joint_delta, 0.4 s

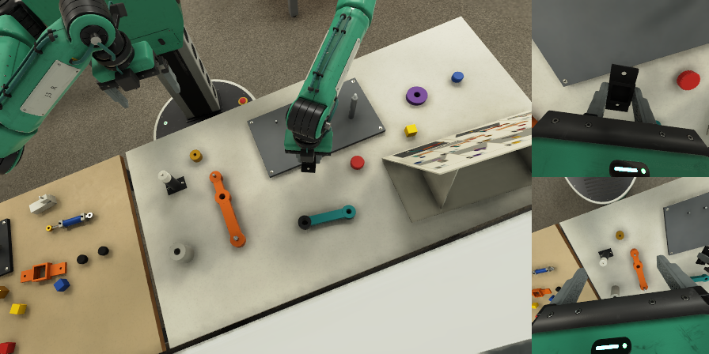R joints 95 4 -63 102 102 -115 103, 418 74 319, 0 0 -100, 0 100 0, 110. L joints 92 65 -98 104 89 -83 19, 562 388 72, 1 0 -100, 35 94 0, 37. Torso joints 562. Camera 899 310 891, -36 -5 -93, 23 96 -14

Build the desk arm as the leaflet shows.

R500500500500500500500500 L498547502586494495377490
